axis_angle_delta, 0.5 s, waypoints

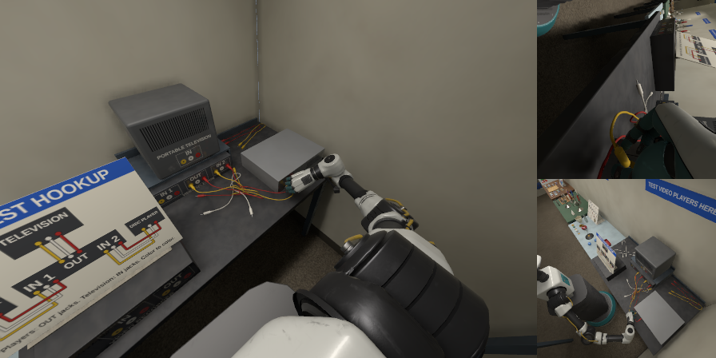R 428 -475 41, 67 7 -74, -10 100 0, 10, tips 15 29 124, 15 64 125, 6 44 75, -10 40 66, -21 39 60. Base. Head -38 45. Camera 66 -56 671, 54 -43 -73, -62 -79 1

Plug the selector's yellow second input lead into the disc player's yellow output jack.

position: 0.1 -0.1 -0.1; rotation: 0.11 -0.95 -0.30 0.2; gripper: 1.0; thumb: 0.0 0.0 0.0; index: 0.0 0.0 0.0; middle: 0.0 0.0 0.0; ring: 0.0 0.0 0.0; little: 0.0 0.0 0.0
base: 0.0 0.0 0.0
